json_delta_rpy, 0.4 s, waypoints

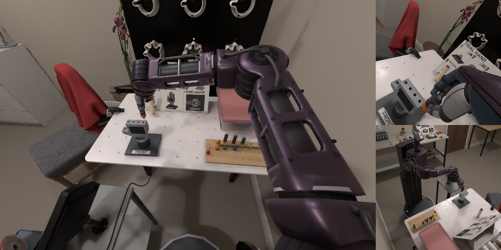R 579 52 270, -1 17 -99, 100 5 0, 13, tips 12 25 104, 20 51 105, 5 51 105, -9 36 47, -18 35 43. Base. Head -14 46. Camera 130 -20 613, 68 -16 -72, -24 -97 0

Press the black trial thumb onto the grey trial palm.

{"arm": {"position": {"x": 44.5, "y": 87.2, "z": -18.9}, "rotation": {"roll": 0.3, "pitch": -0.4, "yaw": -3.6}, "grip": 0.00, "thumb": {"thumb_x": 0.5, "thumb_y": 14.3, "thumb_z": -4.3}, "index": {"index_x": -0.9, "index_y": -4.6, "index_z": -1.6}, "middle": {"middle_x": -0.3, "middle_y": -9.3, "middle_z": -4.2}, "ring": {"ring_x": -0.3, "ring_y": -0.6, "ring_z": 0.4}, "little": {"little_x": 0.6, "little_y": -0.4, "little_z": 0.1}}, "base": {"forward": -0.1, "left": 0.2, "turn_left": 0.0}}
